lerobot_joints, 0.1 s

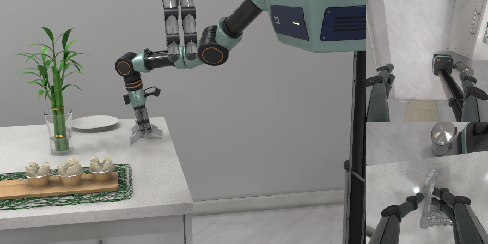R joints 27 40 47 25 -91 -113, 433 -622 956, -21 -9 -97, 4 99 -10, 12, tips 0 -15 146, 12 14 147, -12 14 147. L joints -6 142 118 -43 63 -71, 411 361 1341, 0 0 -100, 0 -100 0, 126, tips 0 75 145, 12 -74 147, -12 -74 147. Torso joints 903. Camera 485 1097 1415, -10 -96 -25, -99 12 -4
{"right_j1.pos": 27.5, "right_j2.pos": 40.4, "right_j3.pos": 46.7, "right_j4.pos": 25.2, "right_j5.pos": -90.9, "right_j6.pos": -113.4, "right_grip.pos": 9, "right_thumb_x.pos": 0.0, "right_thumb_y.pos": -15.2, "right_thumb_z.pos": 145.6, "right_index_x.pos": 11.5, "right_index_y.pos": 13.8, "right_index_z.pos": 146.6, "right_middle_x.pos": -11.5, "right_middle_y.pos": 13.5, "right_middle_z.pos": 146.7, "left_j1.pos": -6.1, "left_j2.pos": 142.0, "left_j3.pos": 117.6, "left_j4.pos": -43.5, "left_j5.pos": 62.8, "left_j6.pos": -71.3, "left_grip.pos": 100, "left_thumb_x.pos": 0.0, "left_thumb_y.pos": 75.2, "left_thumb_z.pos": 145.4, "left_index_x.pos": 11.5, "left_index_y.pos": -74.1, "left_index_z.pos": 146.5, "left_middle_x.pos": -11.5, "left_middle_y.pos": -74.1, "left_middle_z.pos": 146.5, "t1.pos": 903.0}

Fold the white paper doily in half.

{"right_j1.pos": 27.1, "right_j2.pos": 40.5, "right_j3.pos": 47.8, "right_j4.pos": 25.5, "right_j5.pos": -91.5, "right_j6.pos": -112.9, "right_grip.pos": 21, "right_thumb_x.pos": 0.0, "right_thumb_y.pos": -21.9, "right_thumb_z.pos": 145.6, "right_index_x.pos": 11.5, "right_index_y.pos": 21.1, "right_index_z.pos": 146.6, "right_middle_x.pos": -11.5, "right_middle_y.pos": 20.9, "right_middle_z.pos": 146.7, "left_j1.pos": -6.1, "left_j2.pos": 142.0, "left_j3.pos": 117.6, "left_j4.pos": -43.5, "left_j5.pos": 62.8, "left_j6.pos": -71.3, "left_grip.pos": 100, "left_thumb_x.pos": 0.0, "left_thumb_y.pos": 75.2, "left_thumb_z.pos": 145.4, "left_index_x.pos": 11.5, "left_index_y.pos": -74.1, "left_index_z.pos": 146.5, "left_middle_x.pos": -11.5, "left_middle_y.pos": -74.1, "left_middle_z.pos": 146.5, "t1.pos": 903.0}
